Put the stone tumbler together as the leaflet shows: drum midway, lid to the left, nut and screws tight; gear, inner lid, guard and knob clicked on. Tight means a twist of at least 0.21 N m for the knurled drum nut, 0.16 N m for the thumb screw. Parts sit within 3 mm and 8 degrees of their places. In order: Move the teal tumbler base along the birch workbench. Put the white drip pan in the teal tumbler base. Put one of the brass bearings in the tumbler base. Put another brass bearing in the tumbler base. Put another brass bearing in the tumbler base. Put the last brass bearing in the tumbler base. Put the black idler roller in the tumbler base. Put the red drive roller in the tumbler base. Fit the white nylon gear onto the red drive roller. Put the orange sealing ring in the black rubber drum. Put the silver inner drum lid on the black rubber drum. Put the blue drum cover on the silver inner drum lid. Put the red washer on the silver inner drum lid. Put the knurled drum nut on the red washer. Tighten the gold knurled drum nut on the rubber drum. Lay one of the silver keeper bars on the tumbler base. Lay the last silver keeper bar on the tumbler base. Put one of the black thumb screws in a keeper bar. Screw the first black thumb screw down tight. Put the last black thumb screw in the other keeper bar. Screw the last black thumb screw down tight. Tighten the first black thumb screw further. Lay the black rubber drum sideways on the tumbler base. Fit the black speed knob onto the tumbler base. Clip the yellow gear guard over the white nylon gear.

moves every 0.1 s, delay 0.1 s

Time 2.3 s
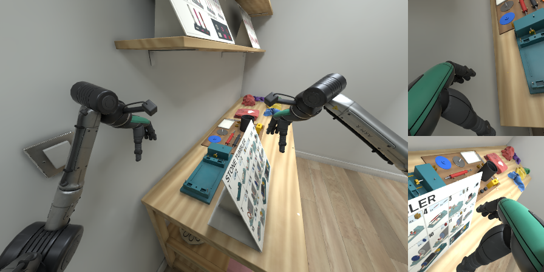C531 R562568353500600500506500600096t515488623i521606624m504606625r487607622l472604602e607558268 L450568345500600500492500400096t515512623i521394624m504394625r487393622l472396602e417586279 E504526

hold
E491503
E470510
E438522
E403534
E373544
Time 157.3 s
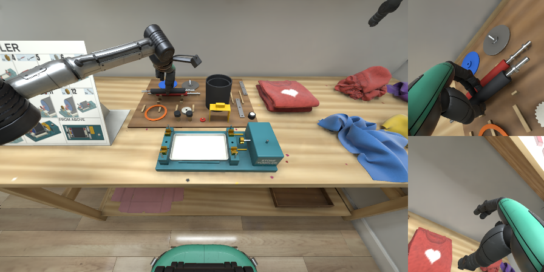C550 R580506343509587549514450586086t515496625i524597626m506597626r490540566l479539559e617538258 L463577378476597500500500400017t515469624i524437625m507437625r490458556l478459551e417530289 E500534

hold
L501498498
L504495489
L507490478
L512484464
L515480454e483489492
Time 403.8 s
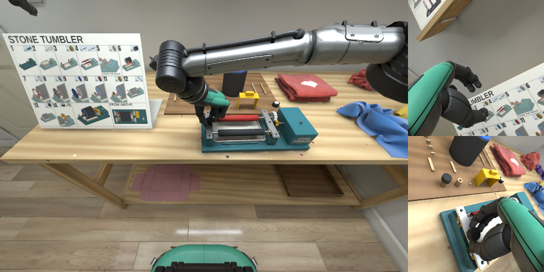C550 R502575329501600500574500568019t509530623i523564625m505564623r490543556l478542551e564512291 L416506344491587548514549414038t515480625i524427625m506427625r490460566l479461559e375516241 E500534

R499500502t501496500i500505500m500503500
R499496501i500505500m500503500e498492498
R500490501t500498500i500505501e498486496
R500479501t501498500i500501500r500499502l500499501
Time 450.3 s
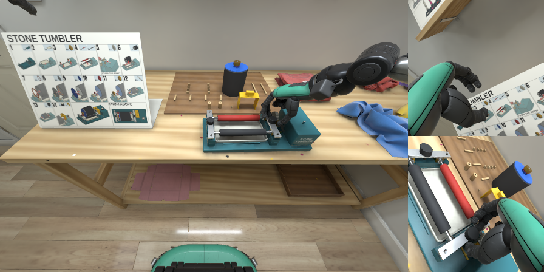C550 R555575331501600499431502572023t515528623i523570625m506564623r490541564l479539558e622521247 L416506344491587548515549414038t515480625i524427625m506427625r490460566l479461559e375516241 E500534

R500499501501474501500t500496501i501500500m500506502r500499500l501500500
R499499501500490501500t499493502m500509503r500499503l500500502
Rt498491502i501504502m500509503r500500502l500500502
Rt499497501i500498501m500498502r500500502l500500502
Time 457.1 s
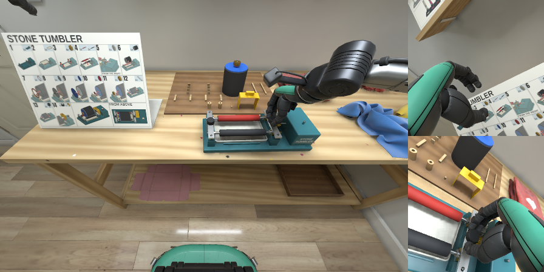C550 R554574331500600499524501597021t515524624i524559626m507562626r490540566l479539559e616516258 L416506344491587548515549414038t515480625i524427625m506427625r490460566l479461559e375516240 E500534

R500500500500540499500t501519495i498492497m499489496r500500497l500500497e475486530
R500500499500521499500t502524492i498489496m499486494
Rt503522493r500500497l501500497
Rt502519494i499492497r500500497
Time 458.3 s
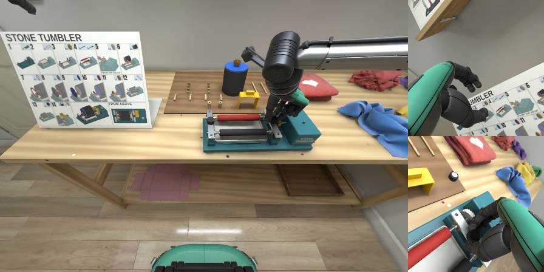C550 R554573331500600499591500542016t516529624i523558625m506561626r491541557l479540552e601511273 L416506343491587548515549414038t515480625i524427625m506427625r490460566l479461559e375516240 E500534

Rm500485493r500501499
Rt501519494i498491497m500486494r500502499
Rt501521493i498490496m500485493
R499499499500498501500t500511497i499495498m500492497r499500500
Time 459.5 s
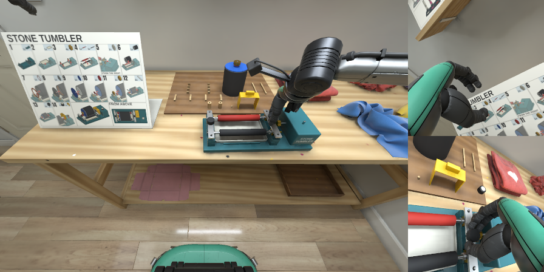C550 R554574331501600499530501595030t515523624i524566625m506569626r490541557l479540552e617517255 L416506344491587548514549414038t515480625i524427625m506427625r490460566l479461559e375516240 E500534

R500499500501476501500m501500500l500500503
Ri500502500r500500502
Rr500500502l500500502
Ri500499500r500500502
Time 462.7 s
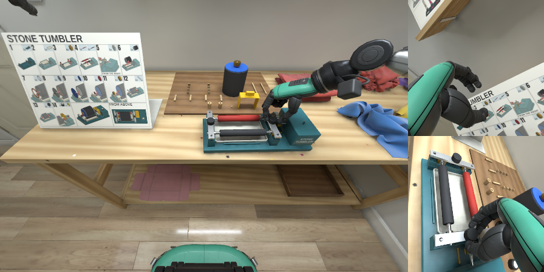C550 R554574331500600499425501566018t514528624i524562626m506559626r490540566l479539559e622523247 L416506344491587548515549414038t515480625i524427625m506427625r490460566l479461559e375516240 E500534

R499500499500542500500t504524492m499488494r500500497l501500497
R499499499500536500500t505524492i498487496r500500497l501500497
R498499500501521500500t506524492r500500497
Rr500500497l500500498
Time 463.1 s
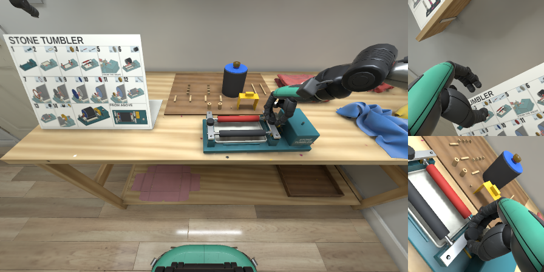C550 R554575331500600499464501593015t513530624i524561625m505558625r490540562l480539556e622522247 L416507344491587548515549414038t515480625i524427625m506427625r490460566l479461559e375516241 E500534

R498499500500501499500r500500497l500500498
hold
Rt508525491i497488495r499501498l500501498
R498499500500501500500
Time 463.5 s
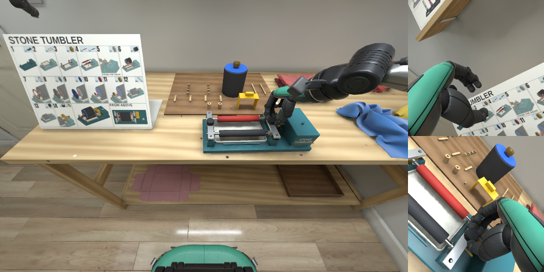C550 R554574331500600499470501596015t512529624i525560625m505557624r491540558l479539553e622522247 L416507344491587548515549414038t515480625i524427625m506427625r490460566l479461559e375516240 E500534

R498499499500515500500
R498499499500533500500m500491496r500501499l500501499e491489514
R497499500500531500500
hold
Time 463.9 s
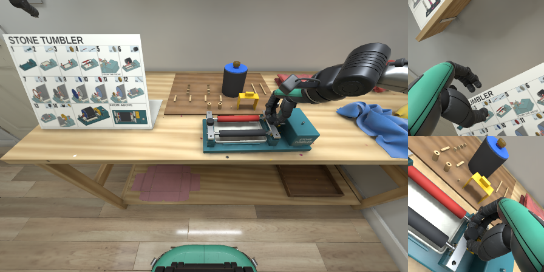C550 R554574331500600499491501600014t513529624i525561625m505557624r490541557l479540552e621520249 L416506344491587548514549414038t515480625i524427625m506427625r490460566l479461559e375516241 E500534

R497499501500504500500t508525491i497487495r500501499l500501500
hold
hold
R497500501499519500500
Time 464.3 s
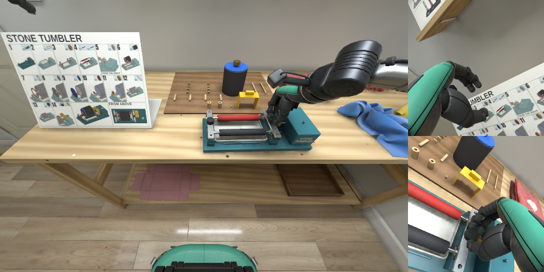C550 R555574331500600500505500600014t513529624i524561625m505557625r490542556l478542551e619518251 L416506343491587548514549414038t515480625i524427625m506427625r490460566l479461559e375516241 E500534

R497500501499535500500
R497499501500529499500
hold
R497499501500503500500
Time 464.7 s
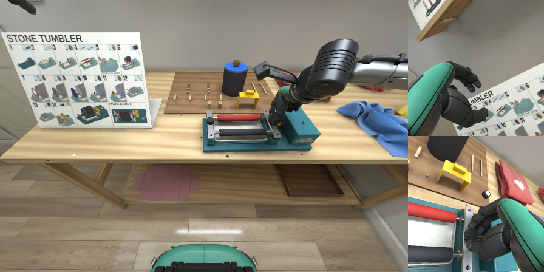C550 R555574331500600499537501593015t513529624i524561625m505557625r490542556l478542551e615515258 L416506343491587548515549414038t515480625i524427625m506427625r490460566l479461559e375516241 E500534

Rt509525491i497486495m501492496r500501499
hold
hold
R497500502500515500500e489492513
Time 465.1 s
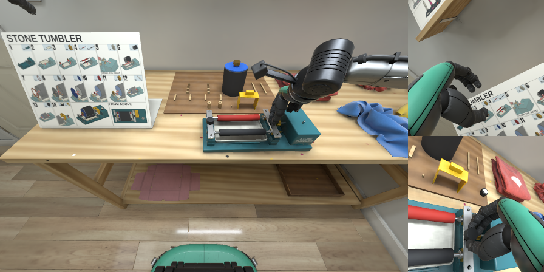C550 R555574331501600499539501592015t514529624i524561625m506557625r490543556l478542551e615515258 L416506343491587548514549414038t515480625i524427625m506427625r490460566l479461559e375516241 E500534

R497500502500530500500
R496499502500539500500
R496499503500537500500e472489528
R497499503500525500500e480493519
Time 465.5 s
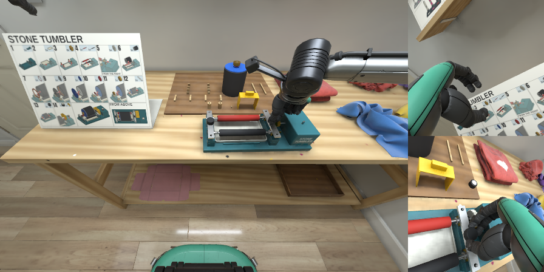C550 R555574331500600499567501574015t515529624i524561625m506557625r490543556l478542551e609512266 L416506344491587548515549414038t515480625i524427625m506427625r490460566l479461559e375516241 E500534

hold
hold
R497499504501500500500
hold
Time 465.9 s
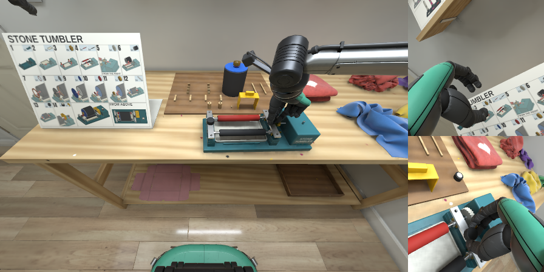C550 R555574330500600499582500558015t515529624i524561625m506557625r490543556l478542551e605511270 L416506344491587548514549414038t515480625i524427625m506427625r490460566l479461559e375516241 E500534

hold
R498500504500515500500
R498499504500531500500
R497500504500539500500m500493497e471492521
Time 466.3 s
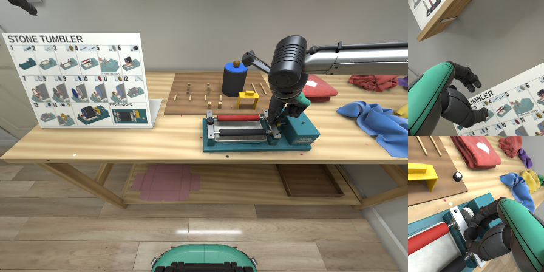C550 R554574330501600499588500547015t515529624i524561625m506557625r490543556l478542551e601511274 L416506344491587548514549414038t515480625i524427625m506427625r490460566l479461559e375516241 E500534

R498500505501538500500e471484516
R498499505501525500500e479487510
hold
hold
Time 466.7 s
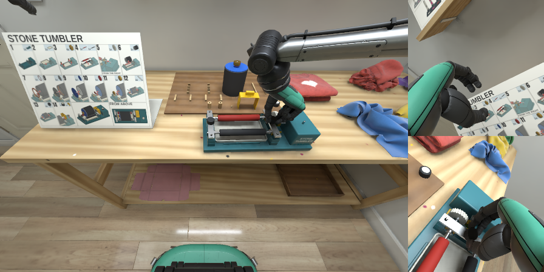C550 R554574330501600499600499508015t514529624i524561625m506557625r490543556l478542551e594507278 L416506344491587548515549414038t515480625i524427625m506427625r490460566l479461559e375516241 E500534

hold
hold
R500500505501497501500t505513496i499492497m500496498
R500500505501490501500t500499500i500499500m500499500
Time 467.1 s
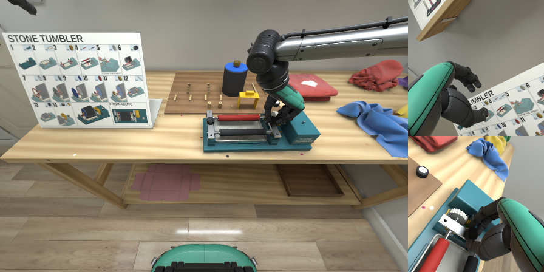C550 R554574330501600498600499507015t514529624i524562625m505557625r490543556l478542551e594507278 L416506344491587548515549414038t515480625i524427625m506427625r490460566l479461559e375516241 E500534

R500500505501474501500i500501500m500501500
R499500505501458501500t501499500i500502500m500502500e523497480
R499500503500450501500t501499500i500503500m500502500e531501473
R498499501500448500500t502499500i500503500m500502500
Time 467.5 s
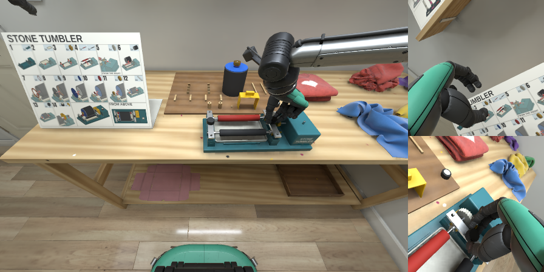C550 R554574331500600499585501553021t513526624i524564626m505560625r490543556l478542551e602506270 L416506344491587548514549414038t515480625i524427625m506427625r490460566l479461559e375516241 E500534

R499500500501447500500t502495500i500507500m501510500r500499504l501498502e535511465
R499500500501447501500t501495500m501511500r500499503l501497503
R499499499501448501500t500498500m501508500r500498506l500498505
R500499499501448501500t500501500m500502500r500499504
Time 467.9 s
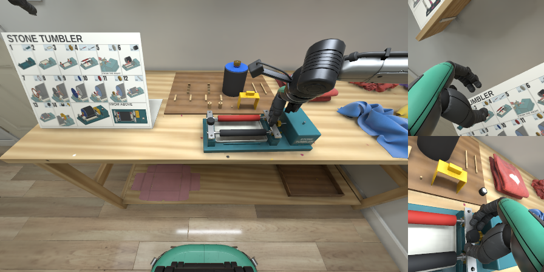C550 R554574331501600499536501593033t515521624i524570625m506569625r490542559l479539554e613510260 L416506344491587548515549414038t515480625i524427625m506427625r490460566l479461559e375516240 E500534

R500500499501448501500t500502500l500500503
R501500500500448501500i500499500m500499500r500500502e514516476
R501499500500450501500t500501500r500500502l501500502
R501498501501453502500r500500502
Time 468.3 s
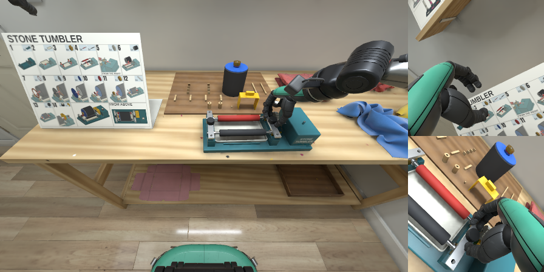C550 R554574331502600499457502590032t515523624i524570626m506570625r490541563l479539558e622519247 L416506344491587548515549414038t515480625i524427625m506427625r490460566l479461559e375516240 E500534

R500499501501468502500r500500502l500500502
R500499501501485502500
Rr500499501l500500501
Rt500502500i500498500m500498500
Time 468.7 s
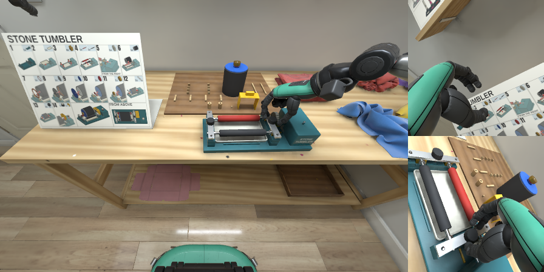C550 R554574331500600500432500574031t515523624i524569626m506570625r490541565l478539559e622521246 L416506344491587548515549414038t515480625i524427625m506427625r490460566l479461559e375516240 E500534

Rt500505500i500494500m500495500
Rt500505500m500495500
Rt500502500i500494500m500495500
Rt500499500i500494500m500495500
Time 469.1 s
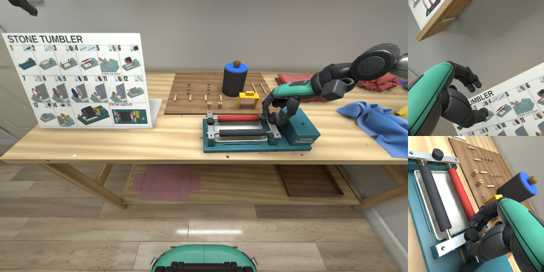C550 R554574331500600500433500574023t515526625i524563626m506564625r490540566l479539560e622521247 L416506344491587548515549414038t515480625i524427625m506427625r490460566l479461559e375516240 E500534

Ri500494500m500495500
R500500500500501499500i500499500m500495500
R500501499499515499500m500495500
R500501499499533500500m500495500
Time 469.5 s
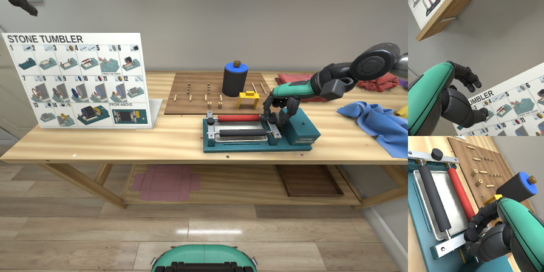C550 R554574331500600499438501578020t515525625i524561626m506559626r490540566l479539560e622521246 L416506344491587548515549414038t515480625i524427625m506427625r490460566l479461559e375516240 E500534

R500500499499545500500t500508498i499494498m500497498
R500500499500549499500t501517496i498490497m500493496r500501498l500501498
R500500499500550499500t502525492i497487495m499488493r500500497l501500497e487483521
R500500499500549499500t503524492i497487495r500500497l501501497
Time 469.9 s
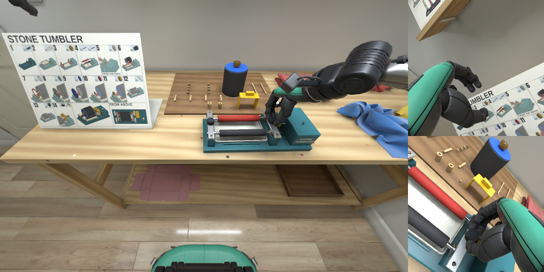C550 R554574331500600499490501599017t514527624i524559625m507559626r490540564l478539558e621519248 L416506344491587548515549414038t515480625i524427625m506427625r490460566l479461559e375516240 E500534

R500500500500536499500t504524492r500500497l501501497
R499500500500518499500r500500497
Rr500500497l500500498
Rr500500497l500500498
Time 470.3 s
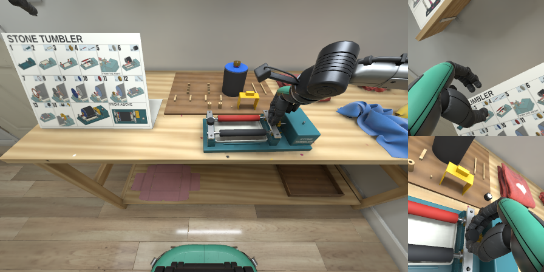C550 R554574331500600500531500595016t514528624i523559625m506559625r491540560l479540555e616513256 L416506344491587548515549414038t515480625i524427625m506427625r490460566l479461559e375516240 E500534

Rt504523493l500500498
Rt504516495i499491497m500491496r499501498l500501498
Rt504518495i499490497l500501498
R500500499500512500500t504521493i499489496m500489495r500501498
R500500499499529500500t504524492i498488495r500501499l500501499e481485521
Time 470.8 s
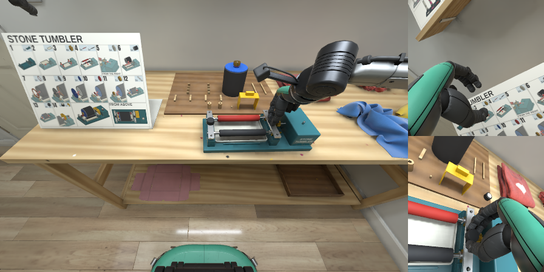C550 R554574331500600499531500595016t514527624i524559625m506559625r490541557l479541552e616513257 L416506344491587548514549414038t515480625i524427625m506427625r490460566l479461559e375516240 E500534

R499500500499540500500t504524492m499488494
R499500500500543499500r500502499
R499500500500532499500t505524492i497488496
Rt506524492
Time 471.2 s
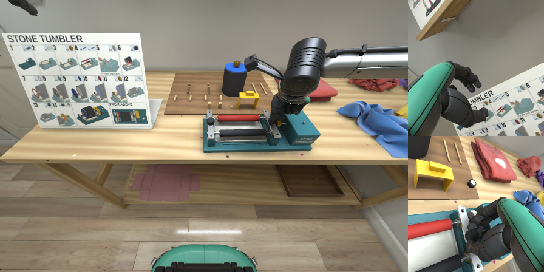C550 R554574331500600499571500571016t513528624i524558625m505559625r490542556l478542551e607509266 L416506344491587548515549414038t515480625i524427625m506427625r490460566l479461559e375516240 E500534

R499499500500504500500
hold
hold
R499500501499517500500e486495511
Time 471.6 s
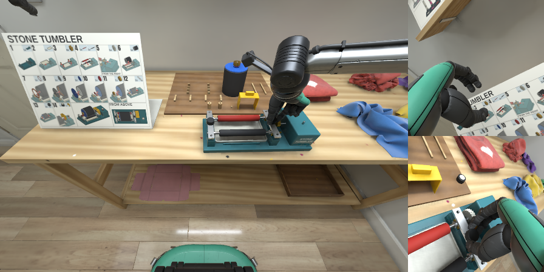C550 R554574331500600500580500561016t514528624i524559626m505559625r490543556l478542551e604508269 L416506344491587548514549414038t515480625i524427625m506427625r490460566l479461559e375516241 E500534

R499500501499534500500
R499500501500543500500
R499500501500541500500
R499499501500527500500
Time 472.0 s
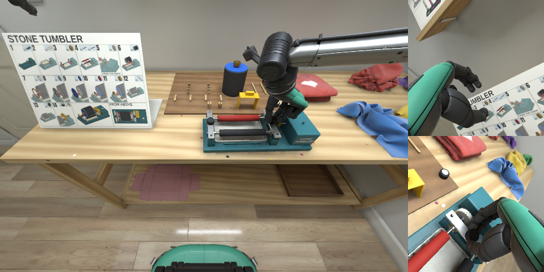C550 R554574331500600499598500521016t513528624i524559626m505559625r490543556l478542551e595508277 L416506344491587548515549414038t515480625i524427625m506427625r490460566l479461559e375516241 E500534

hold
R499500502500502500500
hold
hold
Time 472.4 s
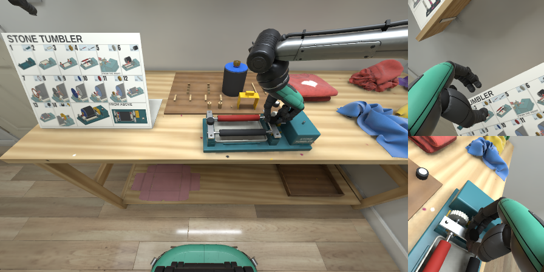C550 R554574331500600499600500504016t513528624i524559626m505559625r490543556l478542551e594508278 L416506344491587548514549414038t515480625i524427625m506427625r490460566l479461559e375516241 E500534

R499500502500497500500t503512497i499493498m500494498
R499500502500490500500t500499500i500499500m500499500e502494496
R499500502500474500500i500501500m500501500
R499500501500458501500t500499500i500502500m500501500
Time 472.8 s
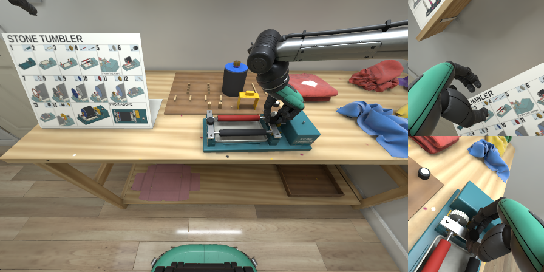C550 R554574331501600499600499510017t513527624i524559626m505560626r490543556l478542551e594508277 L416506344491587548514549414038t515480625i524427625m506427625r490460566l479461559e375516241 E500534

R499500500500449501500t500498500i500502500m500502500
R500500500501447501500t500497500i500502500m500502500e536506467
R499500500501447501500t501494500i500509499m500509499r500498504l500498502
R499500499500448501500t501497500i500511499m501508499l500499503
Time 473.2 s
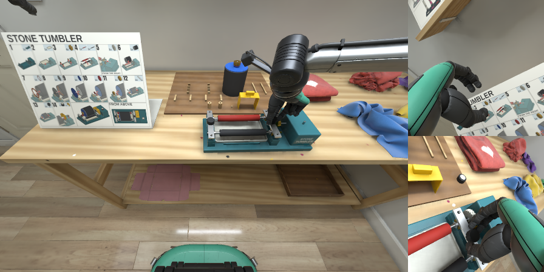C550 R554574331500600499567500574024t513524624i524562626m505563626r490543556l478542551e609509264 L416506344491587548514549414038t515480625i524427625m506427625r490460566l479461559e375516240 E500534

R500500499500448501500t501500500i500507499r500498507l501498505e532520461
R500499499501448501500t501502500i500501500m501501500l500499504
R500499499501449501500r500500504l500500502
R501499500501450501500r500500502l500500502
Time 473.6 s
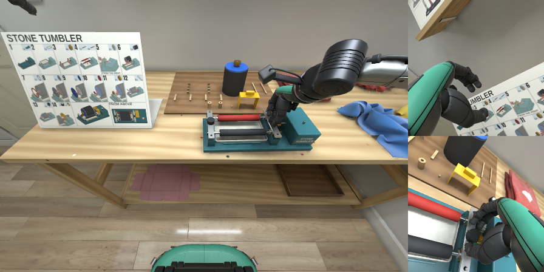C550 R554573331501600499501501600033t515523624i524571625m506570625r490540563l478540556e620517250 L416506343491587548515549414038t515480625i524427625m506427625r490460566l479461559e375516240 E500534

R501499501501451502500i500499500r500500502e508510484
R501499501500453502500l500500502
R501499501501466502500
R500500500500484501500
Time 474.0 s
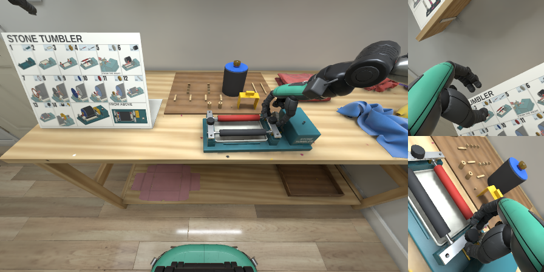C550 R554574331501600499439501579032t515523624i524570625m506570625r490540565l478540558e622521247 L416506344491587548515549414038t515480625i524427625m506427625r490460566l479461559e375516241 E500534

R500500500500496501500l501499501
Rm500499500
Rt500504500i500496500m500495500
hold
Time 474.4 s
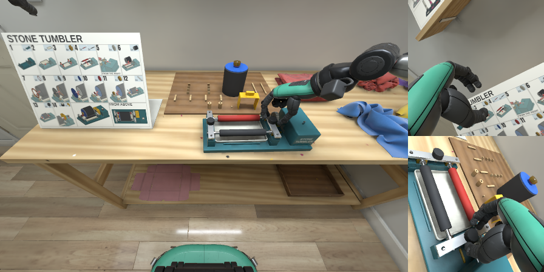C550 R554574331500600500433500574032t515523624i524570625m506570625r490540566l479539559e622521247 L416506344491587548515549414038t515480625i524427625m506427625r490460566l479461559e375516240 E500534

Rt500504500i500496500m500495500
Rt500499500i500496500m500495500
Ri500496500m500495500
Ri500496500m500495500
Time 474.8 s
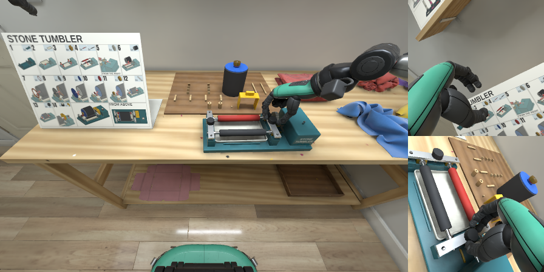C550 R554574331500600500433500574023t515525624i524564625m506562625r490540566l479539560e622521247 L416506344491587548515549414038t515480625i524427625m506427625r490460566l479461559e375516240 E500534

Ri500496500m500495500
Ri500495500m500498500
R500500499499513500500t500502500i500499500
R500500499499531499500t501510499i499497499m500496498r500500499l500500499
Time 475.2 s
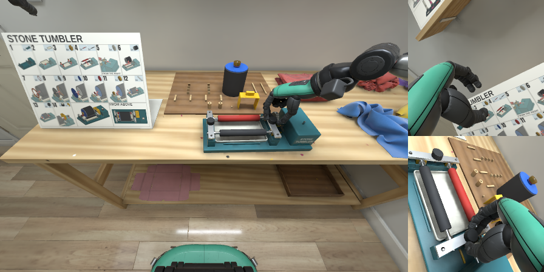C550 R554574331500600499437501578020t515524624i524560626m506559626r490540566l479539560e622521246 L416506344491587548515549414038t515480625i524427625m506427625r490460566l479461559e375516240 E500534

R500500498499544499500t502518496i498493497m500492496r500500497l500500497
R500500499500549499500t503524493i498489496m499487494e496500512
R500500500500546499500t503522493r500500497l501500497
R500500500501529500500i498489496r500500497
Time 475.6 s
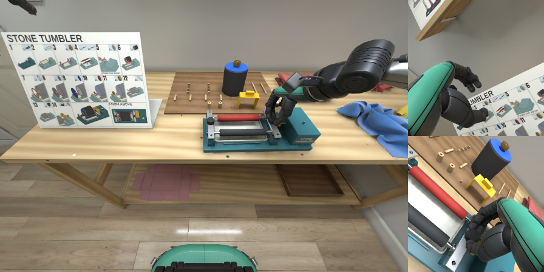C550 R554573331500600499488501599016t514528624i524560625m506559625r491540563l479539557e621519248 L416506343491587548515549414038t515480625i524427625m506427625r490460566l479461559e375515240 E500534

Rl501501498
Rr499500497l500500498
Rt503518494i499492497m500490495l500500498
Rt503515496i499493498m500492496r500501497l500500498
Rl500501498
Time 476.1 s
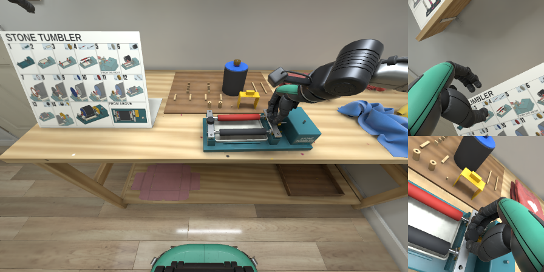C550 R554573331500600500505500600016t514527624i524559625m506558625r490540559l479539553e620519251 L416505343491587548515549414038t515480625i524427625m506427625r490460566l479461559e375516240 E500534

Ri499494498r500501498
R498500500r499501499l500501499
hold
Rt503517495i498493497m500491496r500501499l500501499
